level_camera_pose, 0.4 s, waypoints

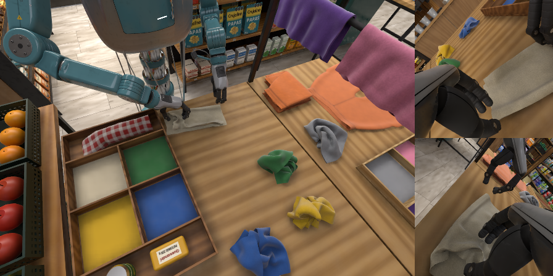R -103 595 475, 9 100 2, 96 -9 25, 46, tips 15 16 124, 21 77 125, 4 77 125. L 66 575 565, 1 100 -2, -31 2 95, 22, tips 16 -25 124, 21 -63 126, 5 -62 126. Base. Camera 1379, 3 85 53, 100 -4 0
R474649369509600502596491525046t500500500i500500500m500500500 L516644391501600498469502595022t500500500i500500500m500500500 B500500500

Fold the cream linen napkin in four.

R474649369509600502596491525047 L516653390500600500467500594009t499491500i500506500m500505500
